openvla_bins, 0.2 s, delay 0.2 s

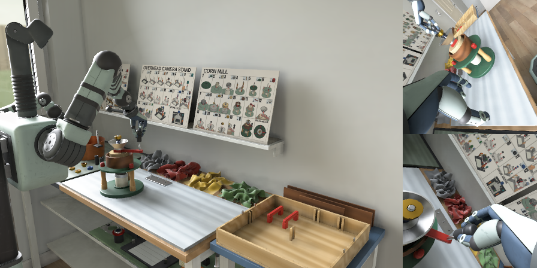R -278 3 1514, 1 97 25, 51 -22 83, 12, tips 13 26 104, 20 48 105, 6 52 105, -8 36 47. L -612 69 1656, 1 97 26, -97 -5 22, 40, tips 13 -3 104, 13 -75 106, 5 -36 62, -8 -34 55. Base. Camera 657, -1 -97 -25

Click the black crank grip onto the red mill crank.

128 129 129 128 128 128 2 128 128 128 128 128 128 128 128 128 128 128 128 128 128 128 128 128 128 126 128 128 128 128 128 128 128 128 128 128 128 128 128 128 128
